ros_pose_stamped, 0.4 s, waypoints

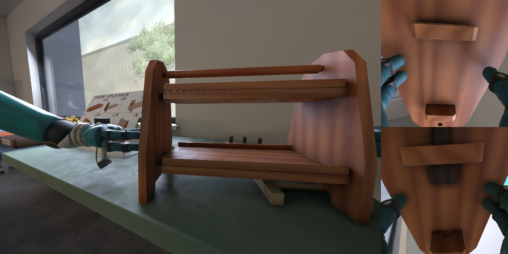R 492 -196 112, -13 99 0, -99 -13 0, 100, tips 0 -59 146, 12 58 146, -12 58 147. L 442 196 106, 13 -99 0, 99 13 0, 100, tips 0 59 146, 12 -58 147, -12 -58 147. Base. Head 14 6. Camera 177 23 158, 96 25 -10, 25 -97 0
right_pose: {position: {x: 0.4920, y: -0.1960, z: 0.1118}, orientation: {x: -0.532, y: 0.466, z: 0.531, w: 0.467}}
right_gripper: {position: 0.1000}
right_thumb: {thumb_x: 0.0000, thumb_y: -0.0591, thumb_z: 0.1457}
right_index: {index_x: 0.0115, index_y: 0.0582, index_z: 0.1464}
right_middle: {middle_x: -0.0115, middle_y: 0.0578, middle_z: 0.1469}
left_pose: {position: {x: 0.4422, y: 0.1958, z: 0.1062}, orientation: {x: 0.465, y: 0.532, z: -0.465, w: 0.533}}
left_gripper: {position: 0.1000}
left_thumb: {thumb_x: 0.0000, thumb_y: 0.0592, thumb_z: 0.1457}
left_index: {index_x: 0.0115, index_y: -0.0580, index_z: 0.1466}
left_middle: {middle_x: -0.0115, middle_y: -0.0578, middle_z: 0.1469}
base: {forward: 0.0000, left: 0.0000, turn_left: 0.000}
head: {pan: 0.251, tilt: 0.100}

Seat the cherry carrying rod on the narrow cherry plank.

right_pose: {position: {x: 0.4910, y: -0.1893, z: 0.1116}, orientation: {x: -0.532, y: 0.466, z: 0.531, w: 0.466}}
right_gripper: {position: 0.1001}
right_thumb: {thumb_x: 0.0000, thumb_y: -0.0593, thumb_z: 0.1457}
right_index: {index_x: 0.0115, index_y: 0.0576, index_z: 0.1469}
right_middle: {middle_x: -0.0115, middle_y: 0.0582, middle_z: 0.1469}
left_pose: {position: {x: 0.4432, y: 0.1876, z: 0.1062}, orientation: {x: 0.465, y: 0.532, z: -0.466, w: 0.533}}
left_gripper: {position: 0.1002}
left_thumb: {thumb_x: 0.0000, thumb_y: 0.0592, thumb_z: 0.1452}
left_index: {index_x: 0.0115, index_y: -0.0577, index_z: 0.1469}
left_middle: {middle_x: -0.0115, middle_y: -0.0579, middle_z: 0.1467}
